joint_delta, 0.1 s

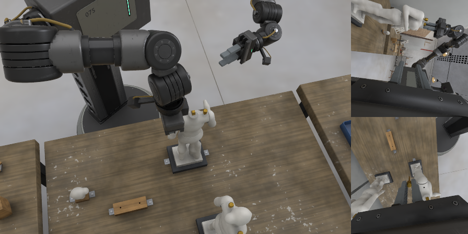R joints 132 12 -120 89 -71 41 -74, 541 -132 405, 0 0 -100, -85 52 0, 11. L joints 63 63 -76 102 -18 61 -31, 460 213 320, -19 -98 1, -5 2 100, 30. Torso joints 704. Base. Camera 793 -386 1149, -31 34 -89, 71 70 2

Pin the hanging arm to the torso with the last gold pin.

R534436491456517560523489 L500500500501500499501500 B500500500
